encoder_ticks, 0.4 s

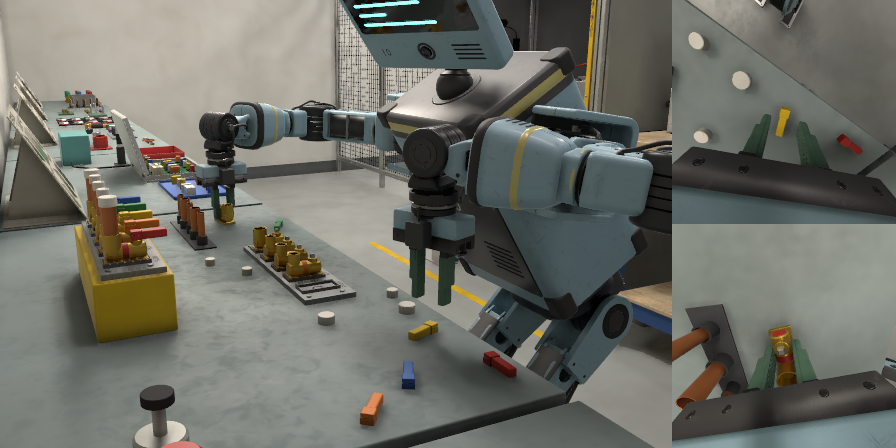R joints 121 75 -86 100 -90 93 -71, 482 -461 25, 0 0 -100, -99 -12 0, 23. L joints 131 74 -90 134 -82 95 -98, 375 313 61, 1 0 -100, -37 93 0, 37. Torso joints 335. Base. Camera 877 1118 408, -39 -89 -25, -91 40 -1
3421,2900,1072,3190,1028,3105,1235,23,3543,2890,1029,3569,1118,3126,931,37,335,0,0,2048

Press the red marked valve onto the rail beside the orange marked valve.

3462,2890,1110,3183,1052,3179,1242,0,3543,2890,1028,3569,1118,3126,931,37,336,0,0,2048
